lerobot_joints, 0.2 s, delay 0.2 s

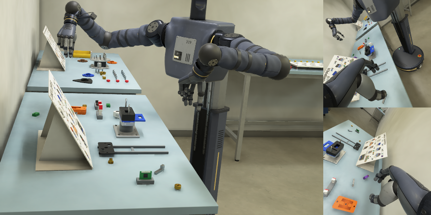R joints 36 71 -7 105 96 -89 -21, 467 -386 1148, 0 0 -100, 72 69 -1, 41, tips 15 18 124, 24 73 126, 6 75 125, -10 40 66, -21 38 60. L joints 78 70 -69 87 123 -100 -88, 447 372 1089, 0 0 -100, 34 94 0, 63, tips 15 -8 125, 24 -86 125, 7 -86 126, -10 -40 66, -21 -39 59. Torso joints 754. Base. Camera 1601 1382 1490, -68 -69 -27, -72 69 8
{"right_j1.pos": 35.9, "right_j2.pos": 71.3, "right_j3.pos": -6.8, "right_j4.pos": 104.8, "right_j5.pos": 95.8, "right_j6.pos": -88.8, "right_j7.pos": -20.5, "right_grip.pos": 42, "right_thumb_x.pos": 15.1, "right_thumb_y.pos": 18.4, "right_thumb_z.pos": 124.4, "right_index_x.pos": 23.8, "right_index_y.pos": 73.0, "right_index_z.pos": 125.7, "right_middle_x.pos": 6.0, "right_middle_y.pos": 74.9, "right_middle_z.pos": 125.4, "right_ring_x.pos": -9.6, "right_ring_y.pos": 40.4, "right_ring_z.pos": 66.2, "right_little_x.pos": -21.0, "right_little_y.pos": 38.5, "right_little_z.pos": 60.2, "left_j1.pos": 78.3, "left_j2.pos": 70.4, "left_j3.pos": -69.4, "left_j4.pos": 87.2, "left_j5.pos": 123.1, "left_j6.pos": -100.0, "left_j7.pos": -87.9, "left_grip.pos": 66, "left_thumb_x.pos": 15.4, "left_thumb_y.pos": -7.7, "left_thumb_z.pos": 124.6, "left_index_x.pos": 24.2, "left_index_y.pos": -85.7, "left_index_z.pos": 125.5, "left_middle_x.pos": 6.7, "left_middle_y.pos": -86.0, "left_middle_z.pos": 125.6, "left_ring_x.pos": -9.9, "left_ring_y.pos": -40.2, "left_ring_z.pos": 66.0, "left_little_x.pos": -21.0, "left_little_y.pos": -38.6, "left_little_z.pos": 59.3, "t1.pos": 753.6, "forward.pos": 0.0, "left.pos": 0.0, "turn_left.pos": 0.0}

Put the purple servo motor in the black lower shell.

{"right_j1.pos": 45.5, "right_j2.pos": 54.1, "right_j3.pos": -22.3, "right_j4.pos": 87.6, "right_j5.pos": 93.1, "right_j6.pos": -93.4, "right_j7.pos": -51.2, "right_grip.pos": 31, "right_thumb_x.pos": 15.1, "right_thumb_y.pos": 25.0, "right_thumb_z.pos": 123.4, "right_index_x.pos": 23.8, "right_index_y.pos": 68.2, "right_index_z.pos": 124.7, "right_middle_x.pos": 6.6, "right_middle_y.pos": 68.6, "right_middle_z.pos": 124.4, "right_ring_x.pos": -9.8, "right_ring_y.pos": 40.5, "right_ring_z.pos": 66.6, "right_little_x.pos": -21.0, "right_little_y.pos": 39.5, "right_little_z.pos": 59.2, "left_j1.pos": 78.2, "left_j2.pos": 70.3, "left_j3.pos": -69.4, "left_j4.pos": 87.0, "left_j5.pos": 123.1, "left_j6.pos": -100.0, "left_j7.pos": -88.0, "left_grip.pos": 66, "left_thumb_x.pos": 15.4, "left_thumb_y.pos": -8.0, "left_thumb_z.pos": 124.6, "left_index_x.pos": 24.2, "left_index_y.pos": -86.4, "left_index_z.pos": 125.5, "left_middle_x.pos": 6.7, "left_middle_y.pos": -86.2, "left_middle_z.pos": 125.6, "left_ring_x.pos": -9.8, "left_ring_y.pos": -40.3, "left_ring_z.pos": 65.7, "left_little_x.pos": -20.7, "left_little_y.pos": -38.6, "left_little_z.pos": 59.3, "t1.pos": 754.1, "forward.pos": 0.0, "left.pos": 0.0, "turn_left.pos": 0.0}
